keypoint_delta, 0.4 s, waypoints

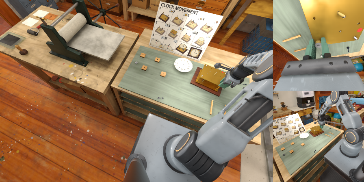R 528 627 353, 0 100 0, 52 0 85, 19. Base. Camera 729, 0 90 44, 100 0 0

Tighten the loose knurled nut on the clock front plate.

R499499501500500530500501466 B500500500
